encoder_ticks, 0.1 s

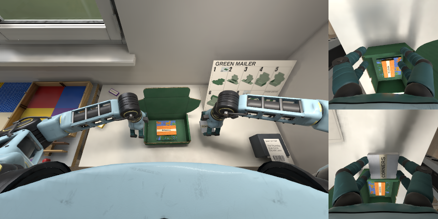R joints 69 65 -102 129 -118 73 67, 327 -215 899, 0 -1 -100, -100 -5 0, 58, tips 19 -37 131, 19 37 131, -19 37 131, -19 -37 131. L joints 38 43 -71 125 -131 94 68, 321 115 897, 1 -1 -100, 99 -11 1, 71, tips 19 44 131, 19 -44 131, -19 -44 131, -19 44 131. Torso joints 791. Base. Head 0 62. Camera 117 -1 1472, 47 0 -88, 0 -100 0
2838,2784,883,3517,707,2877,2809,58,19,-37,131,19,37,131,-19,37,131,-19,-37,131,2481,2538,1238,3471,556,3115,2821,71,19,44,131,19,-44,131,-19,-44,131,-19,44,131,791,0,0,2048,2047,2754

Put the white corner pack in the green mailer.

2815,2602,907,3482,695,2932,2953,43,19,-24,129,19,16,128,-19,17,128,-19,-17,128,2466,2728,1278,3507,624,3023,2657,71,19,44,131,19,-44,131,-19,-44,131,-19,44,131,791,0,0,2048,2047,2753
